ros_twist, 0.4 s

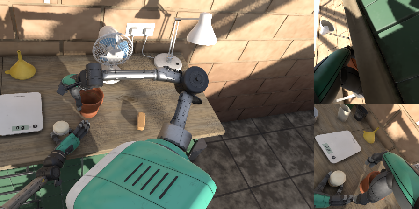R 461 -286 212, 0 0 -100, 95 -32 0, 84, tips 15 -3 124, 24 96 126, 6 96 126, -10 40 66, -22 39 60. L 475 -264 21, 79 -58 -20, 58 81 -10, 96, tips 13 7 124, 22 -65 125, 4 -142 112, -16 -136 106, -36 -119 90. Camera 19 245 974, 16 -67 -72, -87 -44 22

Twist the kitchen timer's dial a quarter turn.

right_twist: {linear: {x: -0.015, y: -0.016, z: 0.024}, angular: {x: 0.00, y: 0.01, z: 0.13}}
right_gripper: {position: 0.084}
right_thumb: {thumb_x: 0.000, thumb_y: 0.000, thumb_z: 0.000}
right_index: {index_x: 0.000, index_y: 0.000, index_z: 0.000}
right_middle: {middle_x: 0.000, middle_y: 0.000, middle_z: 0.000}
right_ring: {ring_x: 0.000, ring_y: 0.000, ring_z: 0.000}
right_little: {little_x: 0.000, little_y: 0.000, little_z: 0.000}
left_twist: {linear: {x: 0.000, y: 0.000, z: 0.000}, angular: {x: 0.00, y: 0.00, z: 0.00}}
left_gripper: {position: 0.080}
left_thumb: {thumb_x: 0.000, thumb_y: 0.000, thumb_z: 0.000}
left_index: {index_x: 0.000, index_y: 0.000, index_z: 0.000}
left_middle: {middle_x: 0.000, middle_y: 0.000, middle_z: 0.000}
left_ring: {ring_x: 0.000, ring_y: 0.000, ring_z: 0.000}
left_little: {little_x: 0.000, little_y: 0.000, little_z: 0.000}
